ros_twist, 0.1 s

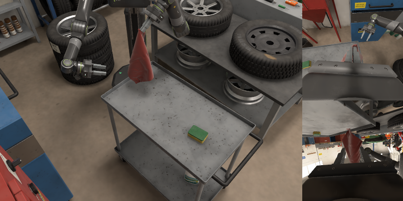R 644 -102 957, -20 93 -31, -98 -21 0, 45. L 584 138 1202, 51 -60 -62, -80 -60 -7, 2. Camera 1772 280 2001, -65 -6 -76, -6 100 -3

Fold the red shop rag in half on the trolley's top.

right_twist: {linear: {x: 0.000, y: 0.000, z: 0.000}, angular: {x: 0.00, y: 0.00, z: 0.00}}
right_gripper: {position: 0.045}
left_twist: {linear: {x: 0.000, y: 0.000, z: 0.000}, angular: {x: 0.00, y: 0.00, z: 0.00}}
left_gripper: {position: 0.004}
